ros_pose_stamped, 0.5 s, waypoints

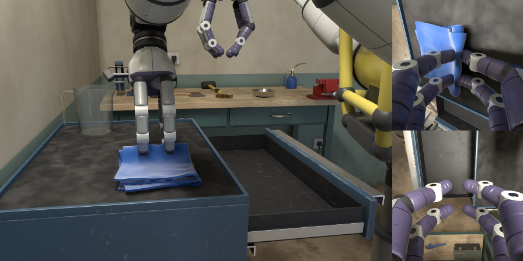R 500 -200 1217, -4 13 -99, 95 32 1, 20, tips 29 -23 234, 29 23 235, -29 23 235, -29 -23 234. L 622 182 1006, -16 46 -88, 28 -83 -48, 4, tips 29 15 232, 29 -14 232, -29 -17 233, -29 13 231. Camera 404 945 1242, 16 -96 -24, -99 -16 0
right_pose: {position: {x: 0.5002, y: -0.1999, z: 1.2170}, orientation: {x: -0.582, y: -0.810, z: -0.042, w: 0.054}}
right_gripper: {position: 0.0200}
right_thumb: {thumb_x: 0.0293, thumb_y: -0.0229, thumb_z: 0.2344}
right_index: {index_x: 0.0295, index_y: 0.0227, index_z: 0.2346}
right_middle: {middle_x: -0.0295, middle_y: 0.0230, middle_z: 0.2345}
right_ring: {ring_x: -0.0295, ring_y: -0.0229, ring_z: 0.2343}
left_pose: {position: {x: 0.6222, y: 0.1824, z: 1.0064}, orientation: {x: -0.956, y: -0.156, z: 0.046, w: 0.246}}
left_gripper: {position: 0.0040}
left_thumb: {thumb_x: 0.0289, thumb_y: 0.0151, thumb_z: 0.2318}
left_index: {index_x: 0.0295, index_y: -0.0145, index_z: 0.2321}
left_middle: {middle_x: -0.0295, middle_y: -0.0166, middle_z: 0.2329}
left_ring: {ring_x: -0.0295, ring_y: 0.0129, ring_z: 0.2311}

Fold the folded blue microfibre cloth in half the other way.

right_pose: {position: {x: 0.5002, y: -0.1998, z: 1.2167}, orientation: {x: -0.582, y: -0.810, z: -0.043, w: 0.055}}
right_thumb: {thumb_x: 0.0296, thumb_y: -0.0233, thumb_z: 0.2347}
right_index: {index_x: 0.0295, index_y: 0.0227, index_z: 0.2345}
right_middle: {middle_x: -0.0295, middle_y: 0.0233, middle_z: 0.2346}
right_ring: {ring_x: -0.0295, ring_y: -0.0237, ring_z: 0.2350}
left_pose: {position: {x: 0.6284, y: 0.1642, z: 1.0037}, orientation: {x: -0.957, y: -0.156, z: 0.041, w: 0.242}}
left_gripper: {position: 0.0000}
left_thumb: {thumb_x: 0.0293, thumb_y: -0.0078, thumb_z: 0.2207}
left_index: {index_x: 0.0295, index_y: 0.0198, index_z: 0.2135}
left_middle: {middle_x: -0.0295, middle_y: 0.0214, middle_z: 0.2129}
left_ring: {ring_x: -0.0295, ring_y: -0.0208, ring_z: 0.2139}
